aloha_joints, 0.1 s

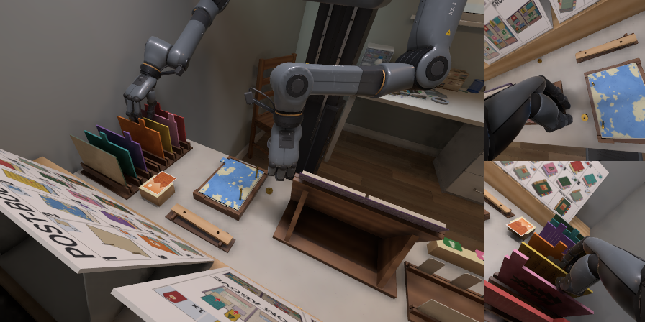R joints 1 52 -34 90 27 -26 28, 529 -361 137, 8 1 -100, 98 17 8, 18, tips 17 29 123, 25 64 125, 6 64 125, -13 40 66. L joints 12 18 -44 94 9 -92 81, 446 96 141, -39 -20 -90, -71 -55 43, 10, tips 17 -33 124, 25 -60 124, 6 -61 125, -14 -61 121. Torso joints 930. Base. Camera 861 274 513, -64 -43 -64, -61 79 8
[0.201, 0.309, -0.771, 1.636, 0.155, -1.604, 1.422, 0.11, 0.017, -0.033, 0.124, 0.025, -0.060, 0.124, 0.006, -0.061, 0.125, -0.014, -0.061, 0.121, 0.011, 0.915, -0.586, 1.579, 0.467, -0.446, 0.493, 0.19, 0.017, 0.029, 0.123, 0.025, 0.064, 0.125, 0.006, 0.064, 0.125, -0.013, 0.040, 0.066, 0.930, 0.000, 0.000, 0.000]

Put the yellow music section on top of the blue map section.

[0.202, 0.308, -0.771, 1.635, 0.155, -1.605, 1.422, 0.11, 0.016, -0.033, 0.124, 0.024, -0.060, 0.124, 0.006, -0.060, 0.124, -0.013, -0.061, 0.121, 0.013, 0.914, -0.588, 1.576, 0.473, -0.444, 0.493, 0.15, 0.017, 0.031, 0.123, 0.025, 0.060, 0.125, 0.006, 0.061, 0.125, -0.013, 0.040, 0.067, 0.930, 0.000, 0.000, 0.000]
